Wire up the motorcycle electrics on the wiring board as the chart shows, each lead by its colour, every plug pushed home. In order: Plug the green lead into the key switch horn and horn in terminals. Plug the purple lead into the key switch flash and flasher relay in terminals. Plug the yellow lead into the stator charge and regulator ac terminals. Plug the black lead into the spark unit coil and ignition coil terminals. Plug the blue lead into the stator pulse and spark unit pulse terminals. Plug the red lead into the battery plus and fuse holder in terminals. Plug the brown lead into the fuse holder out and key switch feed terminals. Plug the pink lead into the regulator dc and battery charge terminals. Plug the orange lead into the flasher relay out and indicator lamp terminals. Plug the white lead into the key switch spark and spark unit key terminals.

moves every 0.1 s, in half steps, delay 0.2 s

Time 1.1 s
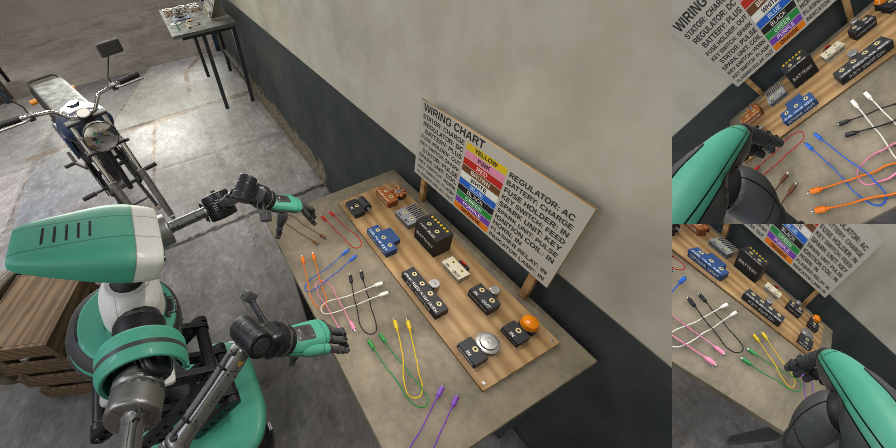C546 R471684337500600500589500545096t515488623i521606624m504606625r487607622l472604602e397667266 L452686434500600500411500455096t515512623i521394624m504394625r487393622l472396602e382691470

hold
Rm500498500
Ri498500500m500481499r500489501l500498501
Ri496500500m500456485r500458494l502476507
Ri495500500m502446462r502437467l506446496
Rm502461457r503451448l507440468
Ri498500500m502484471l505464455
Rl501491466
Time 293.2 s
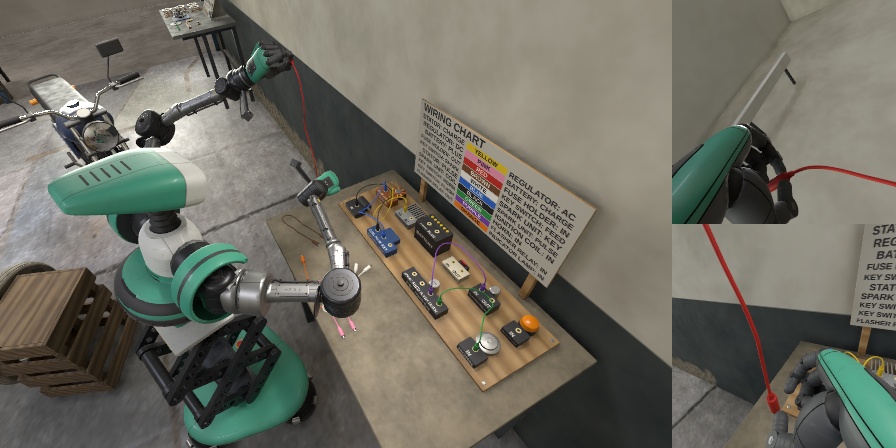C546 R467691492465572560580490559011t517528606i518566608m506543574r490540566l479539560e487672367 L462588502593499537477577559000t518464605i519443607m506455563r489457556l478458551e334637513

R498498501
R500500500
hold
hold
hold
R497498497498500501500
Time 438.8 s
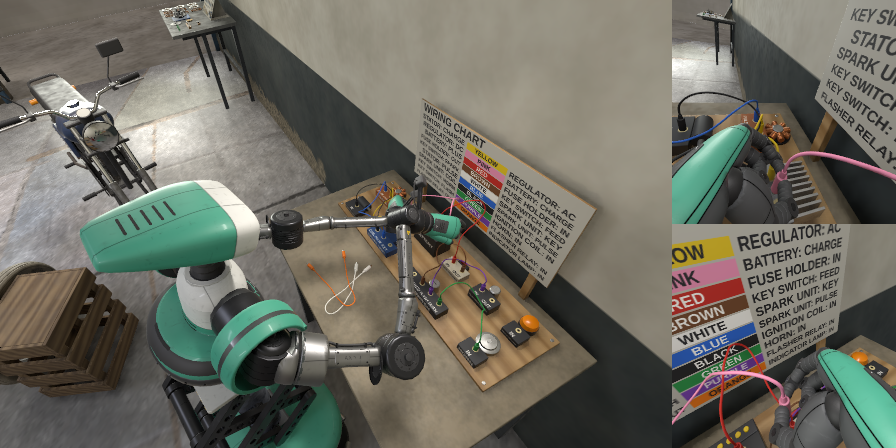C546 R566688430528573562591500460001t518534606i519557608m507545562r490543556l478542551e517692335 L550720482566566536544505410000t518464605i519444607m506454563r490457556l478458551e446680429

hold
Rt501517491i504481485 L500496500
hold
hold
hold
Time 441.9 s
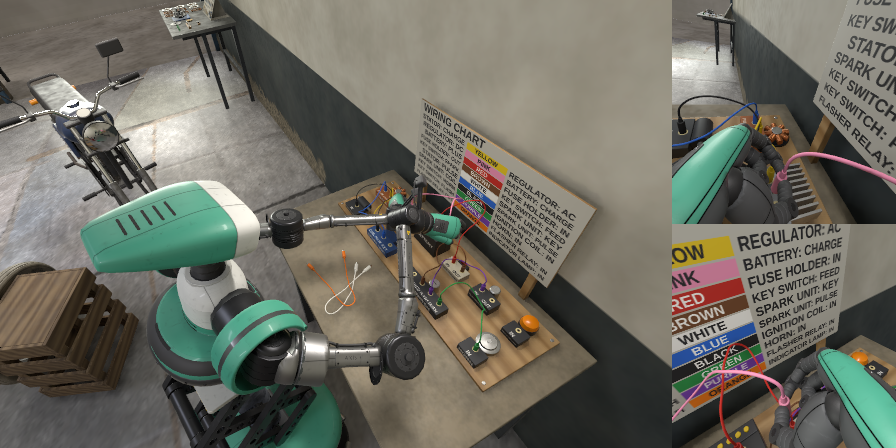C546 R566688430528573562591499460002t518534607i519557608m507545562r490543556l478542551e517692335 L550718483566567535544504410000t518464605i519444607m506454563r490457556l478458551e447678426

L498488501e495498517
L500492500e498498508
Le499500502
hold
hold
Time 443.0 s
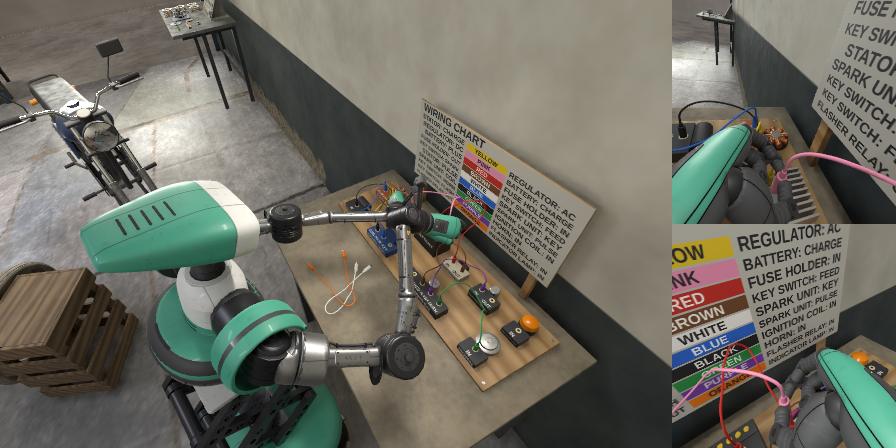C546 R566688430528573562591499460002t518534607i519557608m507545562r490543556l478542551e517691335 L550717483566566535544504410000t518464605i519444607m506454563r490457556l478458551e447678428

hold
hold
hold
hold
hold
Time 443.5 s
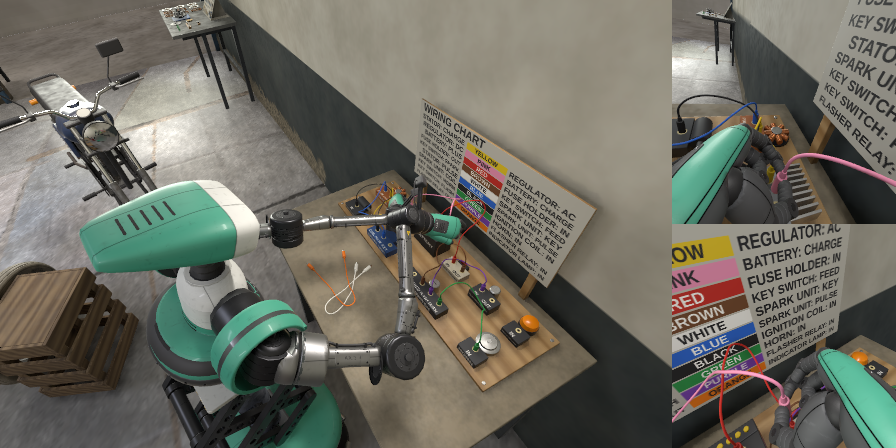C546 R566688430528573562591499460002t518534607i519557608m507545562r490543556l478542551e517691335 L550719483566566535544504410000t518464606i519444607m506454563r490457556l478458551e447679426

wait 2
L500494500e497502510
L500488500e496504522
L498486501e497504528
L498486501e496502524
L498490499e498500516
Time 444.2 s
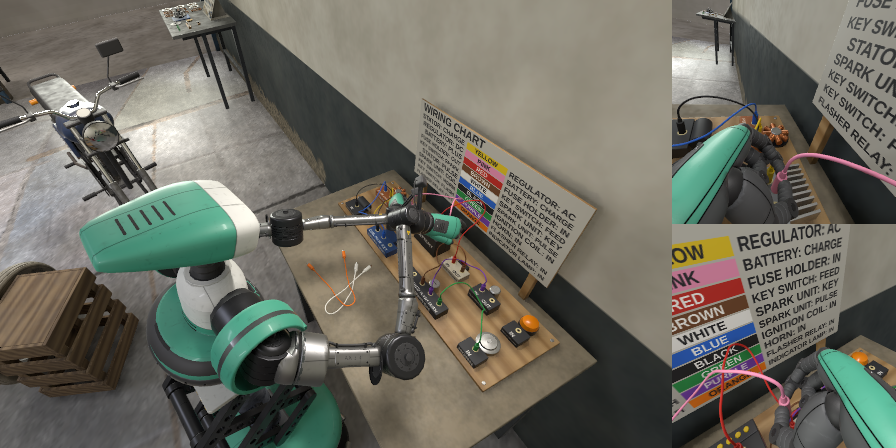C546 R566688430528573562591500460002t518534607i519557608m507545562r490543556l478542551e517691335 L550718483567566535544504410000t518464606i519444607m506454563r490457556l478458551e446679428

Le500500506
L500498500e500500500
Le502502499
hold
hold
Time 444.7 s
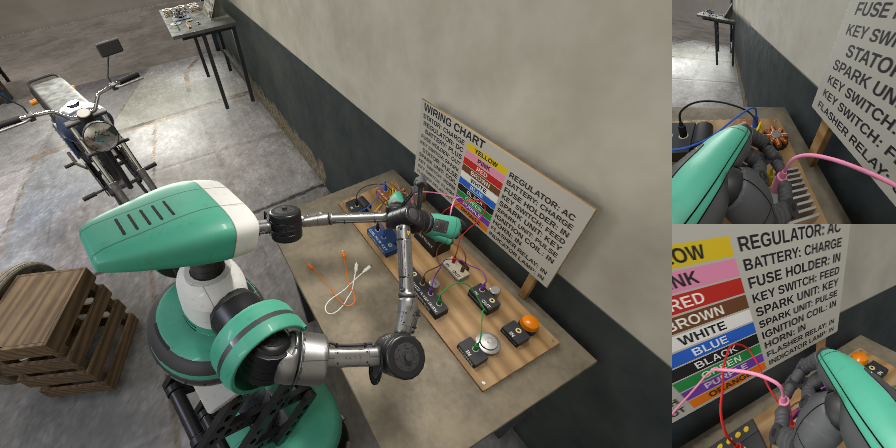C546 R566688430528573562591499460002t518534607i519557608m507545562r490543556l478542551e517691334 L550716483566566535544504410000t518464606i519444607m506454563r490457556l478458551e446679431

hold
L500510500
L499516502e513494460
Le511492466
hold
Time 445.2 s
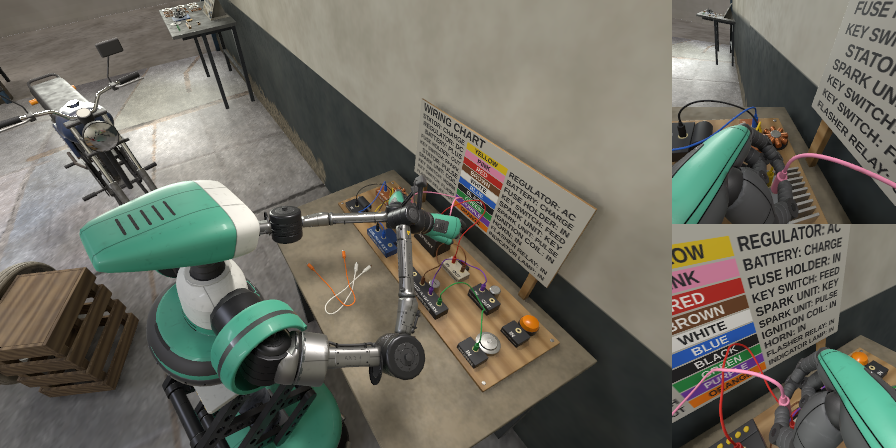C546 R566688430528573562591499460002t518534607i519557608m507545562r490543556l478542551e517691335 L550717483567566535544504410000t518464606i519444607m506454563r490457556l478458551e447679428

hold
hold
L500494500
L501488498e497500510
L500484500e498500516
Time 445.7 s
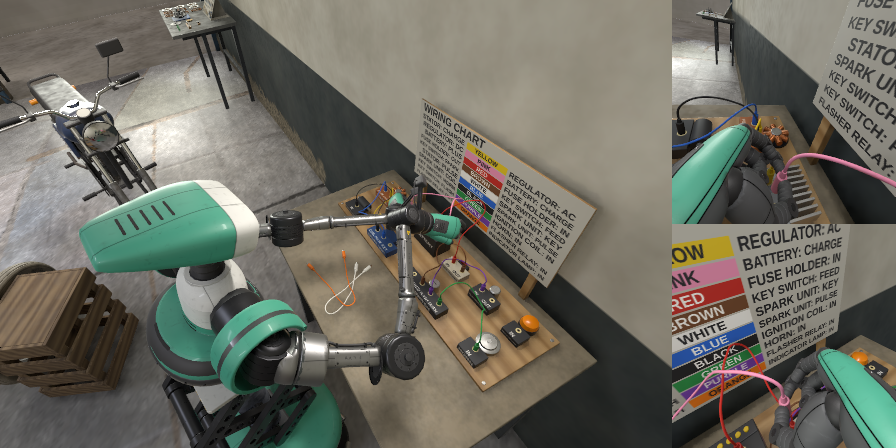C546 R566688430528573562591499460002t518534607i519557608m507545562r490543556l478542551e517691335 L550718483566566535544504410000t518464606i519444607m506454563r490457556l478458551e447678426

L498486499e500500516
Le501500513
Le501500504
L500498500e502502501
Le502500499
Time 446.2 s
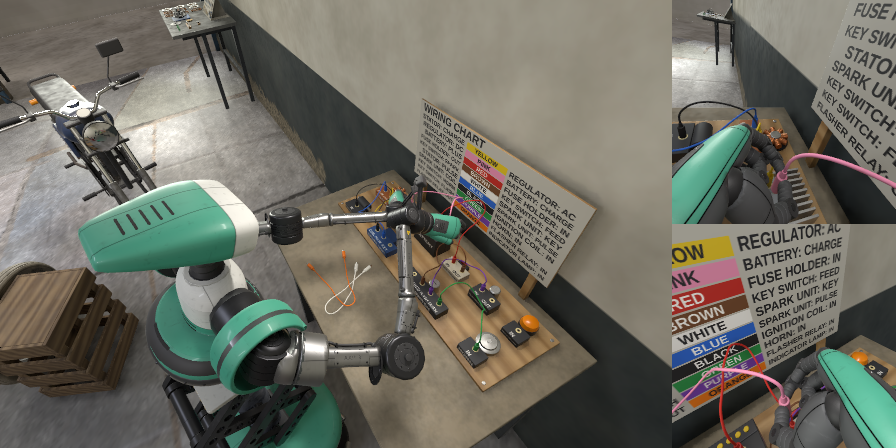C546 R566688430528573562591499460002t518534607i519557608m507545562r490543556l478542551e517691334 L550715483566566535544504410000t518464606i519444607m506454563r490457556l478458551e446678429

Le503500503
hold
hold
hold
L499506498
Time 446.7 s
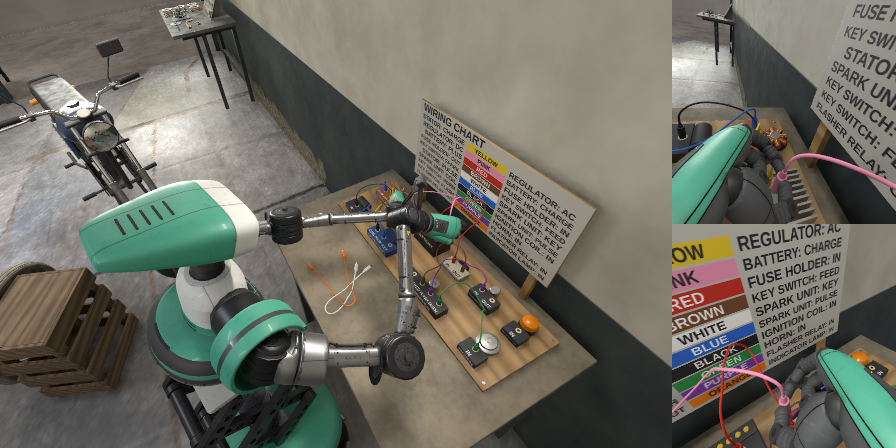C546 R566688430528573562591499460002t518534607i519557608m507545562r490543556l478542551e517691334 L550715483566566535544504410000t518464606i519444607m506454563r490457556l478458551e446678429

L499510498e508498477
Le509494475
L501502498
hold
hold
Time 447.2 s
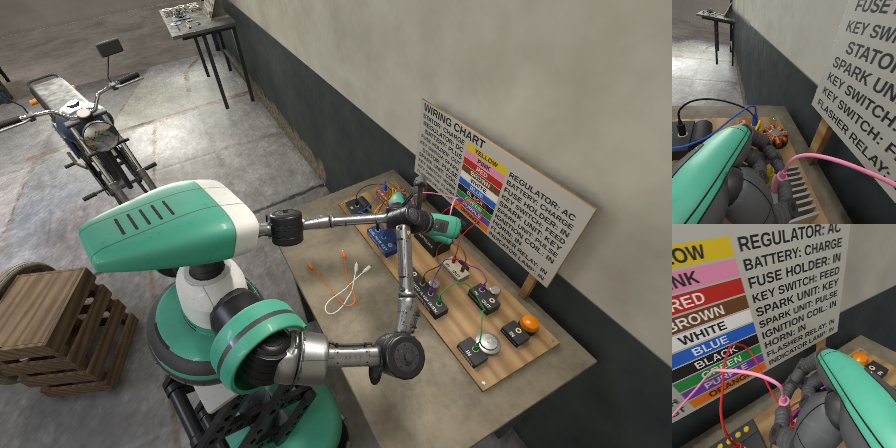C546 R566688430528573562591500460002t518534607i519557608m507545562r490543556l478542551e517691334 L550717483566566535544504410000t518464606i519444607m506454563r490457556l478458551e447677426

L498494499
L500490500e496500514
L500486500e494502521
L498486501e494502523
Le496502515
hold
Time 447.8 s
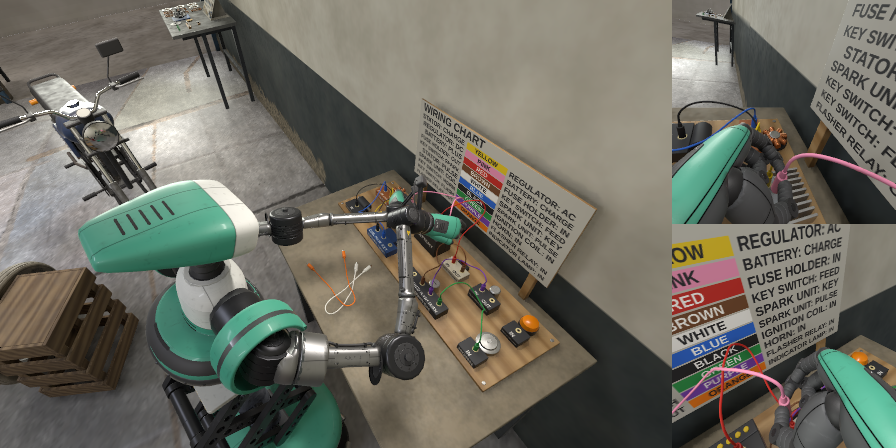C546 R566688430528573562591500460002t518534607i519557608m507545562r490543556l478542551e517691334 L551715483567566535544504410000t518464606i519444607m506454563r490457556l478458551e446677428

hold
hold
hold
hold
R498500501 L498498501
R497500505 L495498505500498500500 B500500498
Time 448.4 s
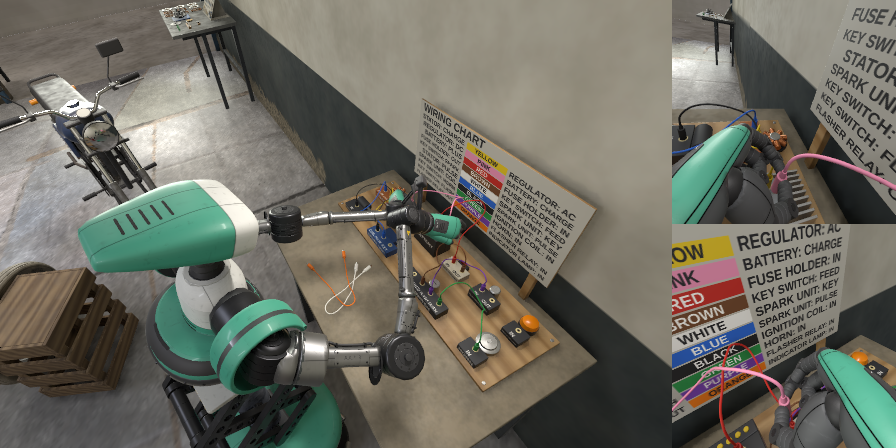C546 R566688430528573562591500460002t518534607i519557608m507545562r490543556l478542551e516691334 L550714483566566535544504410000t518464606i519444607m506454563r490457556l478458551e446678430

R495500511500498500500 L491500510 B500501495
R493498517502496501500 L488500515498496499500 B500502491
R492498523500494500500 L482500522498494499500 B500502489
R490498528500494500500 L479498523500494500500 B500502486
R487500532500494500500 L476498527500494500500 B500503484
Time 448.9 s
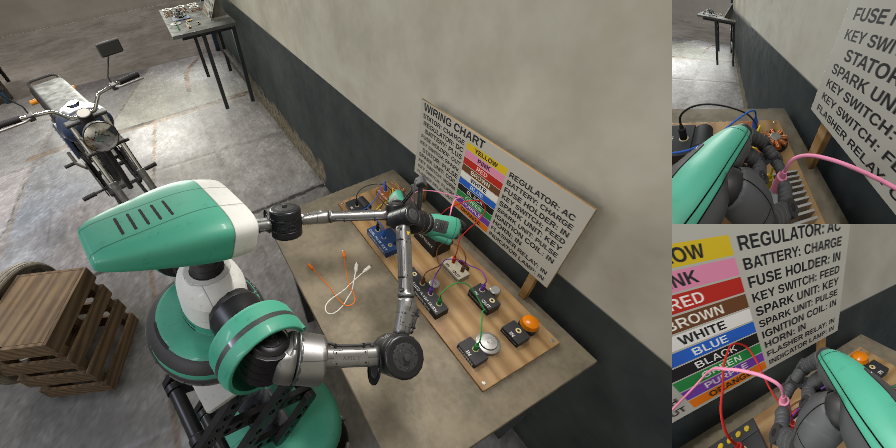C546 R566688430528573562592500460002t518534607i519557608m507545562r490543556l478542551e515691335 L550714483566566535544503410000t518464606i519444607m506454563r490457556l478458551e445679435

R486500536500494500500 L473500530500494500500 B500504482
R483498541500492500500 L469500537500492500500 B501504480
R482496543500490500500 L466500541500492500500 B501504478
R484498545500490500500 L466500541500490500500t503484492 B500504477
R483500547500490500500 L464500540500490500500 B500504476
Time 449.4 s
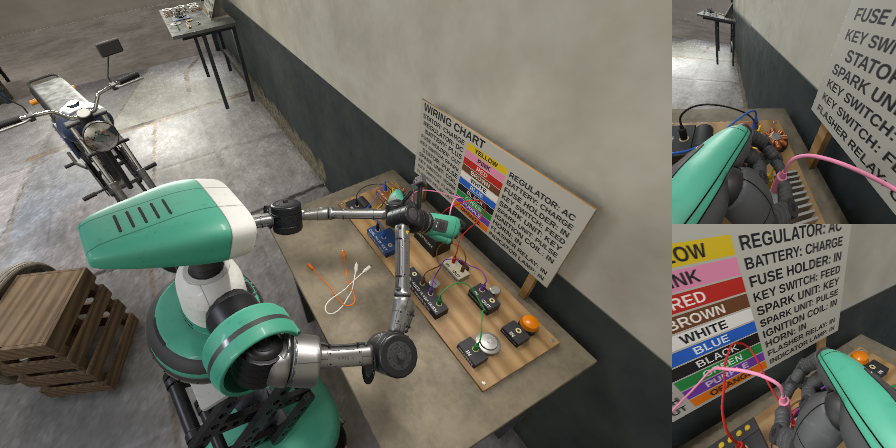C546 R566688431527573562592500460002t518534607i519557608m507545562r490543556l478542551e512691335 L550714483567566535544503410000t518464606i519444607m506454563r490457556l478458551e445683444

R481498547502490499500e498494529 L462496540500490500500 B500505475
R481498549502490499500e499492527 L461498543500490500500 B501505475
R480500551500490500500 L463502546500490500500 B500505476
R481500549500490500500 L463500544500490500500e479502538 B501504476
R484500545500490500500 L466500541500490500500 B500504476
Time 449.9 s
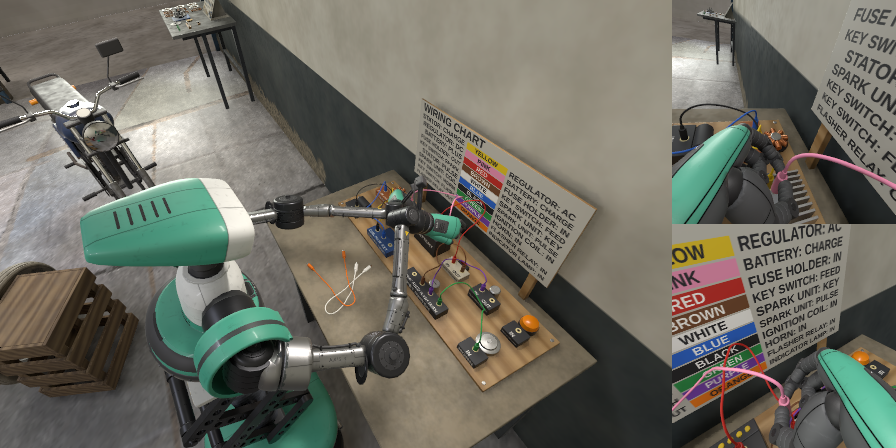C546 R566688431527573563592500460002t518534607i519556608m507545562r490543556l478542551e508689336 L550714483567566535544503410000t518464606i519444607m506454563r490457556l478458551e445686453

R482496543500492500500 L467496537500490500500 B500504477
R483500541500492500500 L468500535499492502500 B500504479
R483498539501492498500 L470498533500492500500 B501504480
R487500534500492500500 L475500533500492500500 B500503482
R490500528500494500500 L479500525500494500500 B500503485
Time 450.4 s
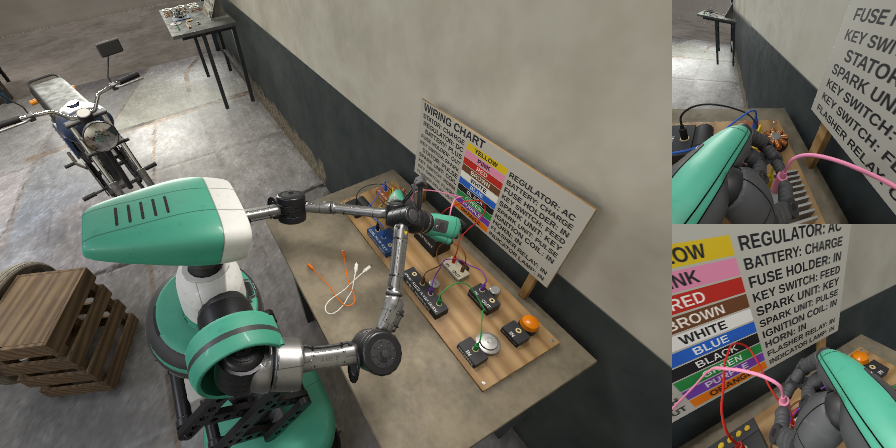C546 R566688430528573562592500460002t518534607i519556608m507545562r490543556l478542551e504689336 L550714483566566535544504410000t518464606i519444607m506454563r490457556l478458551e446686457

R490498522 L480498520500496500500 B500502488
R491496518501496498500 L485498517500496500500 B500502490
R494498515 L490502514 B500501492
R498498508 L494498507
B500501498
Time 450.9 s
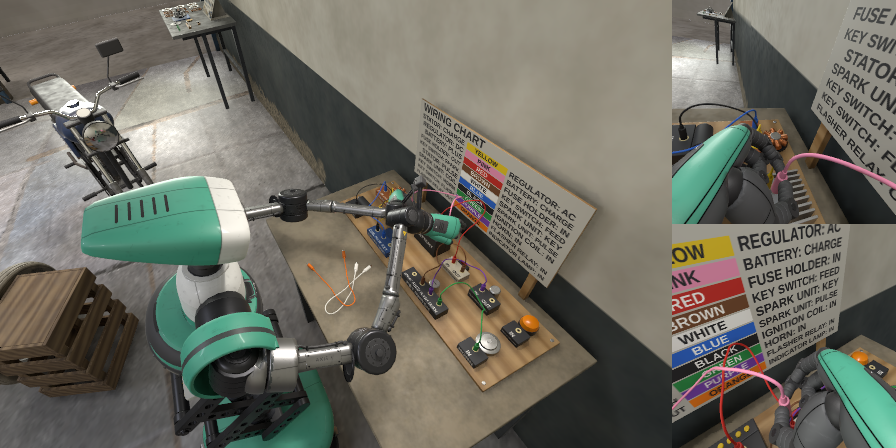C546 R566688430528573562592499460002t518534607i519556608m507545562r490543556l478542551e501688337 L550714483566566535544503410000t518464606i519444607m506454563r490457556l478458551e447688461

R500500500
hold
Rt502517491i505481484
hold
hold
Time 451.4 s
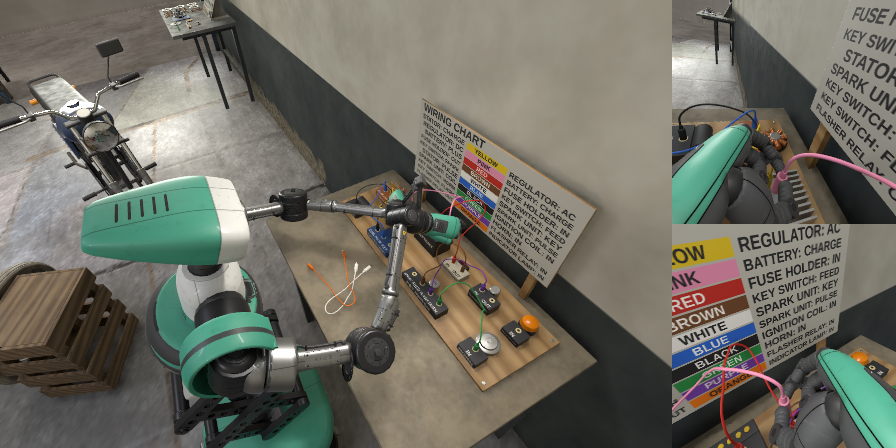C546 R566688430528573562591499459002t518534607i519556608m507545562r490543556l478542551e501688337 L550714483566566535544503410000t518464606i519444607m506454563r490457556l478458551e447688462

hold
hold
L498516499
L500534500
L500546500
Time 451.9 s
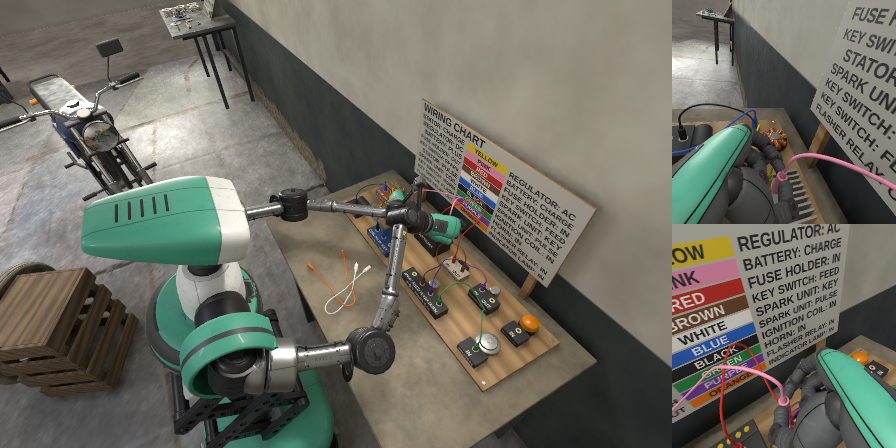C546 R566688430528573562591499459002t519534607i519556608m507545562r490543556l478542551e501688337 L550715483566566535544503410000t518464606i519444607m506454563r490457556l478458551e447688462

L500544500501498502500
L498536499t503485493i504516489r500500499
L501522498t502490496i502512492m500500499l500499499
L500512500t502494498i502508495
L498504499
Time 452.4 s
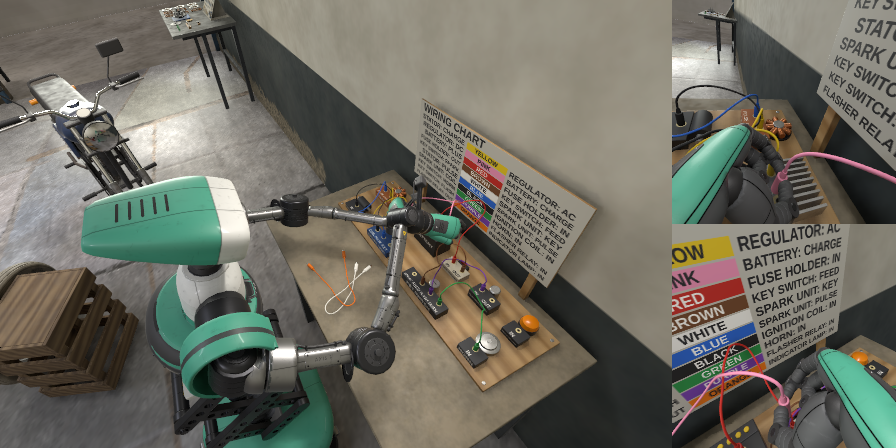C546 R566688430528573562591499459002t519534607i519556608m507545562r490543556l478542551e501688337 L550725483565567536544504411000t519465606i519444607m506454562r490457556l478458551e447692459

L498500499t501493497i500509494
Lm500500501l500501500
hold
hold
hold
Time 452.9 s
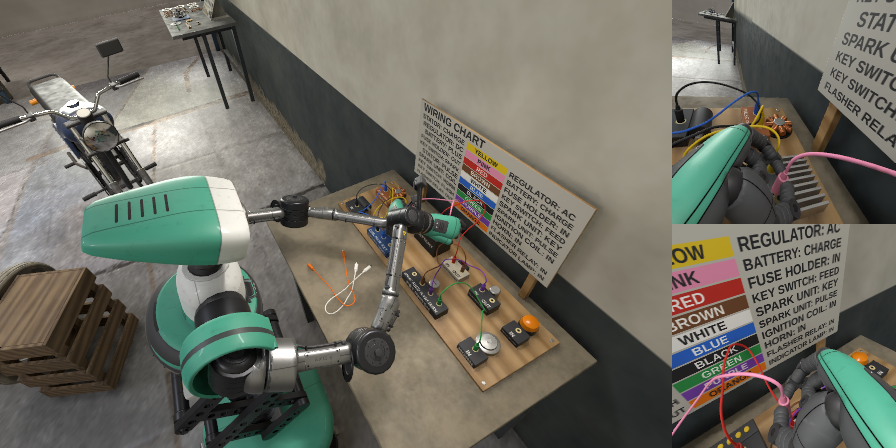C546 R566688430528573562591499459002t519534607i519556608m507545562r490543556l478542551e501688337 L550725483565567536544504411002t519466607i519445607m506454562r490457555l478458550e447692459

L508504502i502508495
L513508506
L512510503
L504508501
L500508500
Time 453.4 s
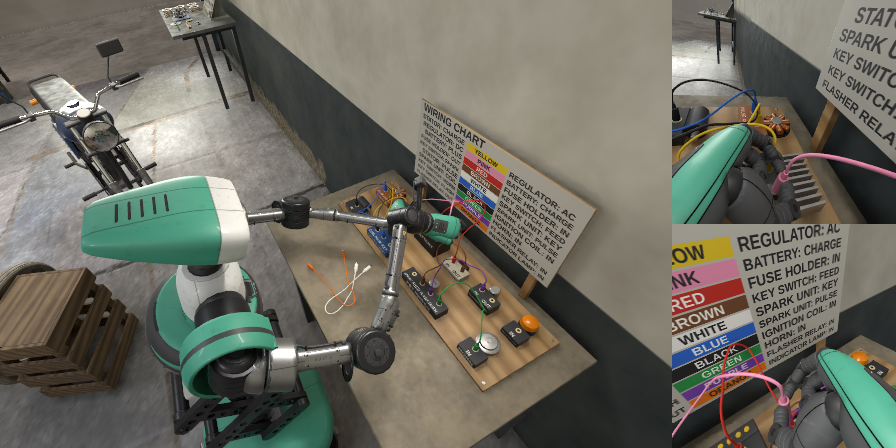C546 R566688430528573562591499459002t519534607i519556608m507545562r490543556l478542551e501688337 L552727484565567536544504411002t519466607i520445607m506454563r490457555l478458550e448692457

L500506500t499490495i500508496
L501508498
L498510499
L498508499
L498504501498500499500t501490495i502510495l501500501
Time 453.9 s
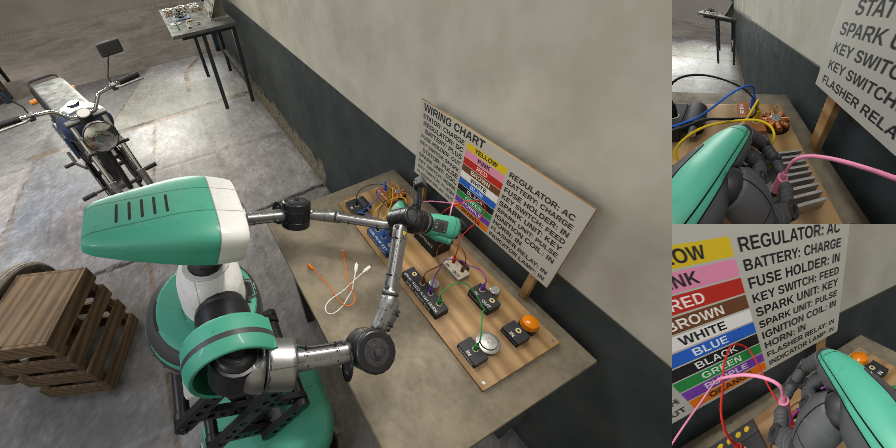C546 R566688430528573562591499459002t519534607i519556608m507545562r490543556l478542551e501688337 L552729483565567536544504410001t518466606i519444608m506454563r490457555l478458550e449693455

Rt500518491i505481485 Lt501488494i502511494
Lt501486492i503513492
Lt501484491i502515491
Lt502483491i501516490
L499502502t502481489i503518488
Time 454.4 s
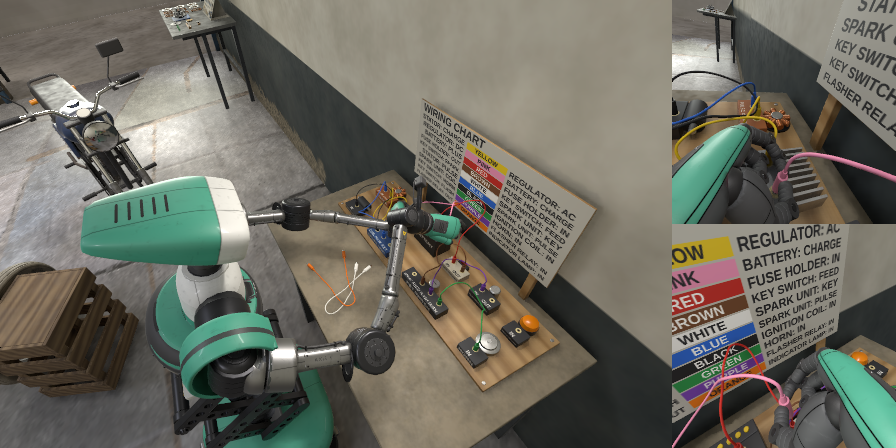C546 R566688430528573562591499459001t518534607i519556608m507545562r490543556l478542551e501688337 L552729483566567535544504410000t518465605i519445608m506454563r490457556l478458551e449693456

hold
hold
L498502499499500502500t502482490
L498504499498500506500
L498506499496500507500
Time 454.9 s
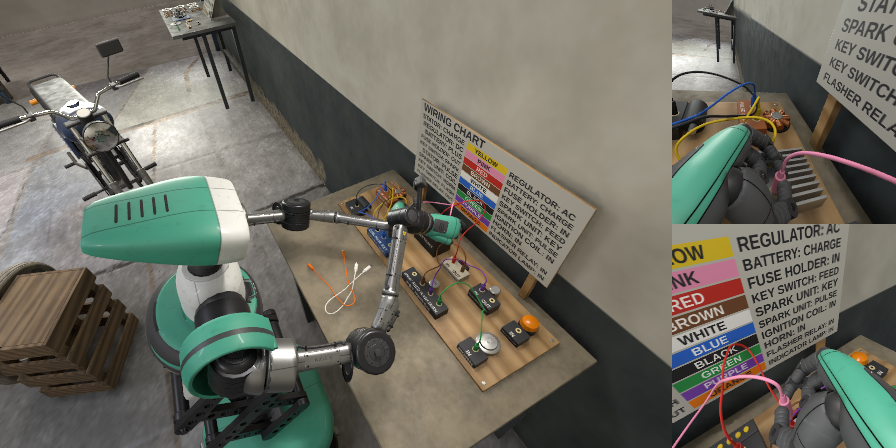C546 R566688430528573562591499459001t518534607i519556608m507545562r490543556l478542551e501688337 L552729483565567535544504410000t518464605i519445607m506454563r490457556l478458551e449693456

L498510499496500507500
L498514499
L498518499
L499522502
L499524502
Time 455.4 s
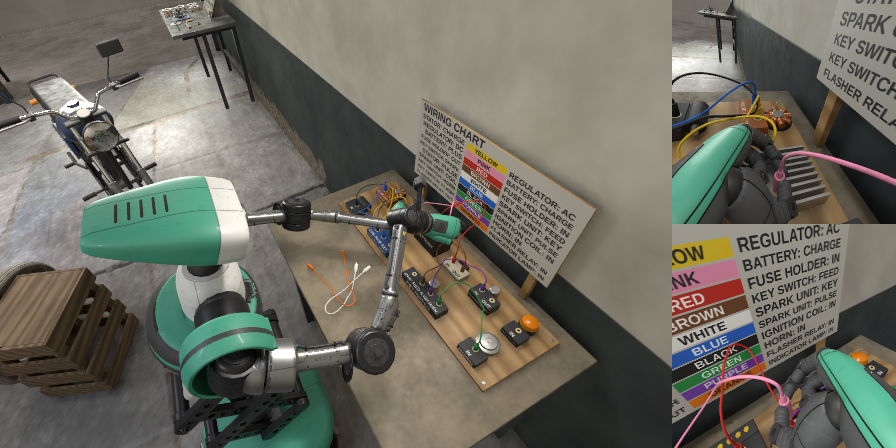C546 R566688430528573562591499459001t518534607i519556608m507545562r490543556l478542551e501688337 L552730483563570534544504410000t518464604i520445607m506454563r490457556l478458551e450692455

L499524502
L497524503
L497524503
hold
hold
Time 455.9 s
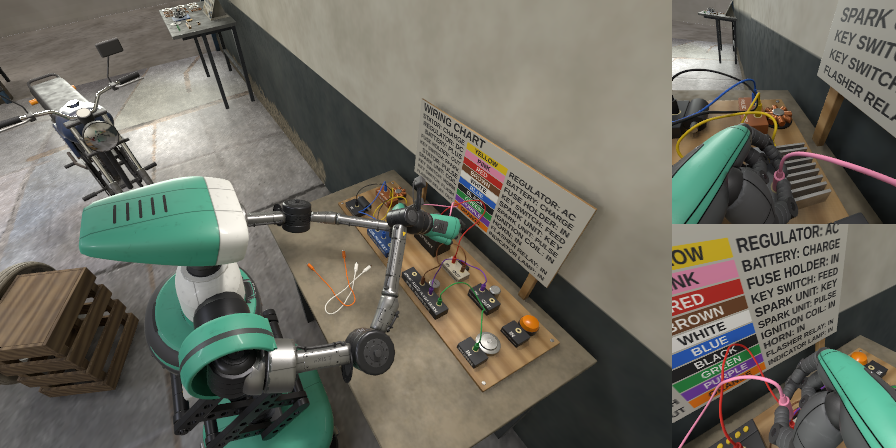C546 R566688430528573562591499459001t518534607i519556608m507545562r490543556l478542551e501688337 L552731483563570535544505410000t518463604i520445607m506454563r490457556l478458551e450693454

L499514504t501491496i501510495
L499504504t499500500i500501500
L499498502t500501500i500499500
L496494501t500502500
L487488494t500502500i500499500e490496520
L476482487501500498500t500503500i500498499
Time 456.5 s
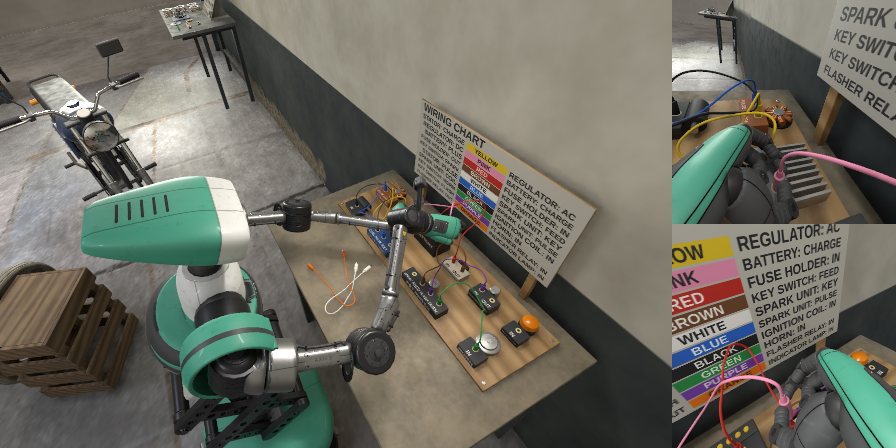C546 R566688430528573562591499459001t518534607i519556608m507545562r490543556l478542551e501688337 L552731483562571534544504410002t518465605i520443608m506454563r490457556l478458551e450693454

L467466483t500507500i499490499m500501504r500502504l500501503
L462452481502500499500t499508501i498489499m500501506
L461428483t500504501i498494500m500500506r500502507l501502506
L459414483501504502500t500500501m500500506r500500504l500500503
L451408491500514508500t500499501m500501505r500500503l500500503e468472558
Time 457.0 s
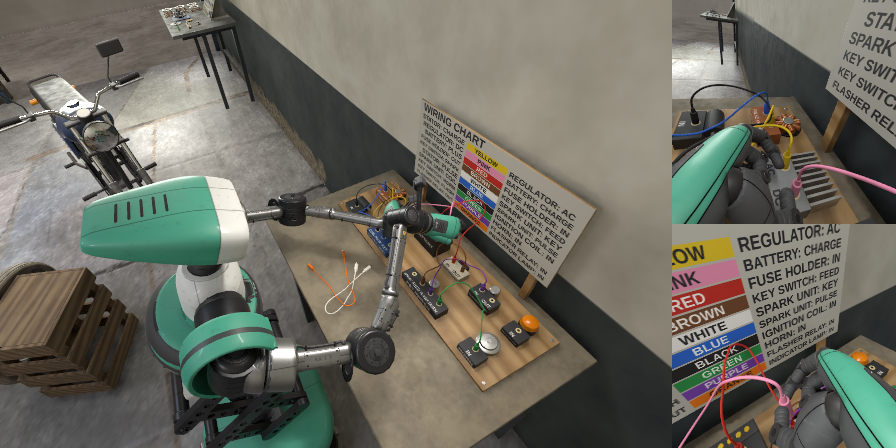C546 R566688430528573562591499459001t518534607i519556608m507545562r490543556l478542551e501688337 L544721479563570535544505410015t517474605i518432607m506455568r490459560l478460555e444692463

L437414502502524515500m500501504r500500502e452470572
L430430514504536522500r500500502e435472580
L428446522505544528500r500500502l501500501e421474578
L429460524504548530500e414472572
L431466525504548530500r500501501
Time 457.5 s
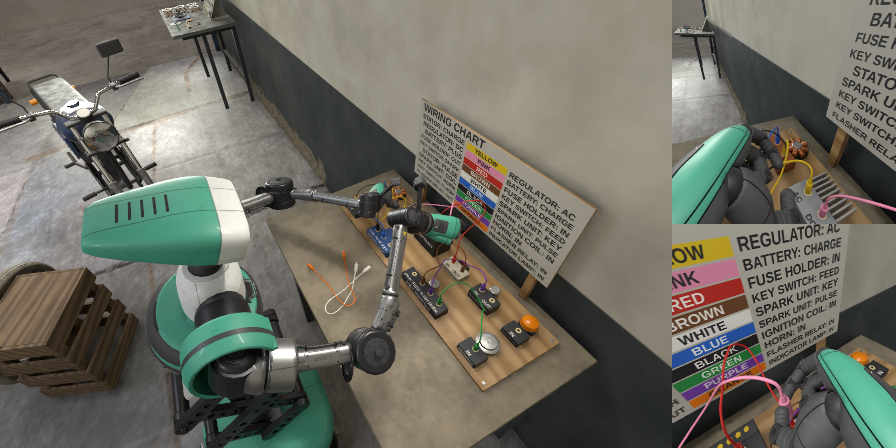C546 R566688430528573562591499459001t518534607i519556608m507545562r490543556l478542551e501688337 L530704479560576524525511404013t517473606i518433607m506456574r490459564l478460558e435687477

L433470525505548528500r500501501l500501501
L434470528505550528500
L434472528504550530500
L436474528502548530500
L437474525503548528500
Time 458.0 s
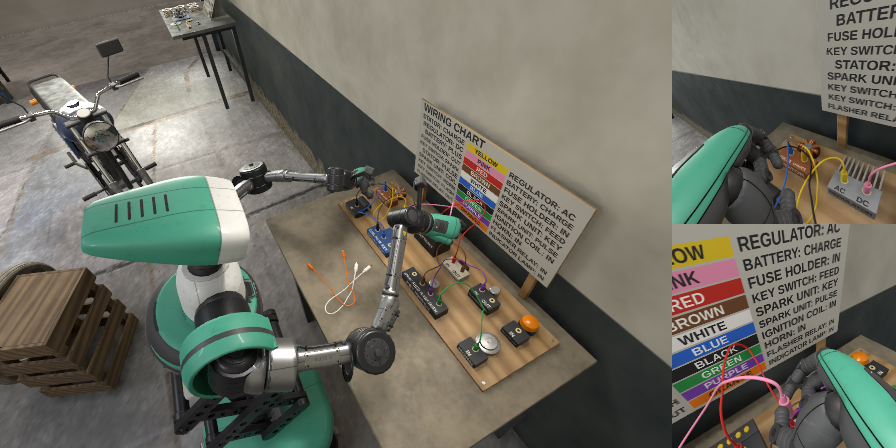C546 R566688430528573562591499459001t518534607i519556608m507545562r490543556l478542551e501688337 L511696485543590503475515404013t517473606i518433607m506456574r490460566l478461559e408679493

L436476522505548528500
L436474522505548528500
L438474523503546528500
L447476521504540524500
L456482517503532519500
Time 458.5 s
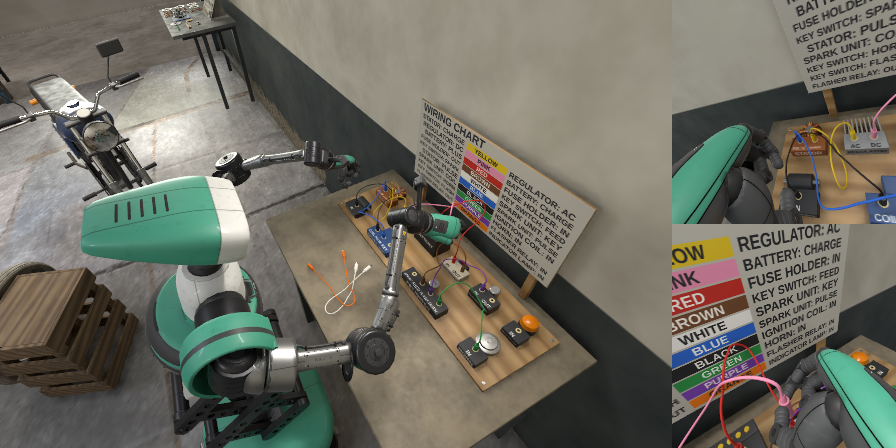C546 R566688430528573562591499459001t518534607i519556608m507545562r490543556l478542551e501688337 L494690491519598494436507423013t517473606i518433607m506456574r490460566l478461559e391672497

L470488513502524515500
L478494511501518511500
L488496505
hold
hold
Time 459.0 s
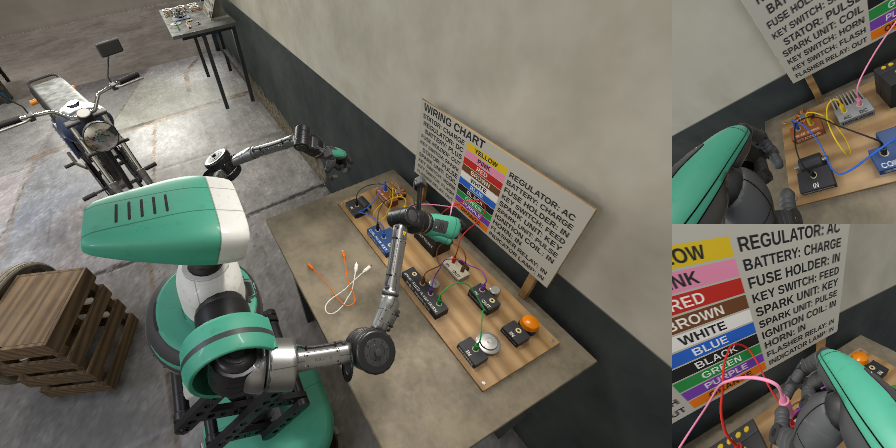C546 R566688430528573562591499459001t518534607i519556608m507545562r490543556l478542551e501688337 L486687494506600493422500438013t517473606i518433607m506456574r490460566l478461559e386670497

hold
R501500498
R502500494 B500501501
R503500488 B500503501
R504498485t500518490i504482486 B500505502
R507498483500502500500 B500507503
R508498477 B500508505
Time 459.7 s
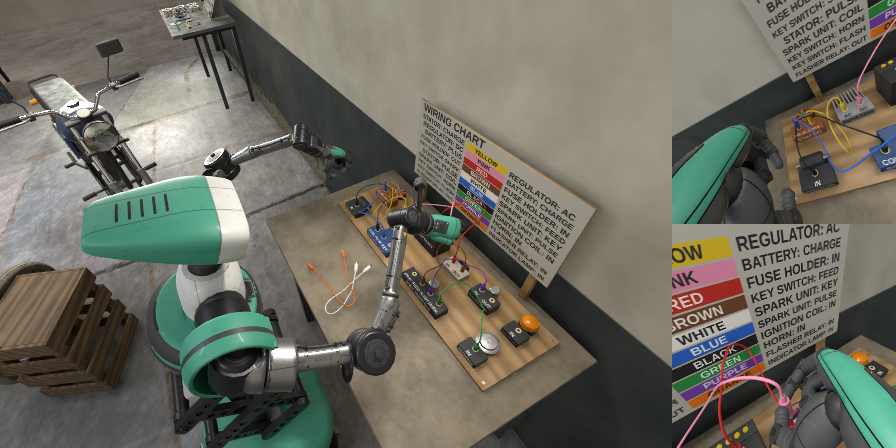C546 R566688430528573562591499460001t518534607i519556608m507545562r490543556l478542551e501689337 L485687495506600493422500437013t517473606i518433607m506456574r490460566l478461559e385670498

R510500472500502500500 B500509505
R511500466500502500500t503514493i503484487 B500511505
R515500460500504500500t504509497i502487491r500501499l500500499 B500512506
R515498460t504505499i501491494m500500499 B500513507
R515498459500502500500t504505499 B500514507
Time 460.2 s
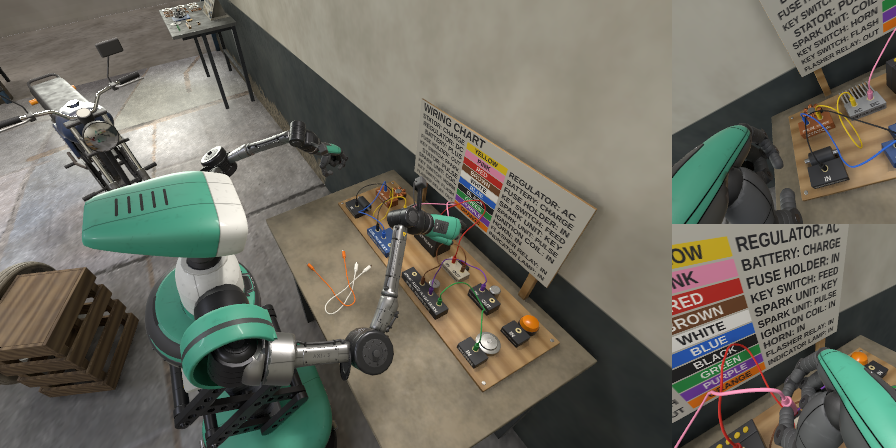C546 R566688430528573562591499459000t514536605i520555607m507545562r490543556l478542551e500690338 L481687501506600493423500436013t517473606i518433607m506456574r490460566l478461559e380670502

R517500453500502500500l501500500 B500516507
R518500449500504500500t503507497m500500501e502500461 B500516508
R520500449500504500500e502498461 B500517509
R520498448500504500500e500498461 B500517509
R519500445 B500518509
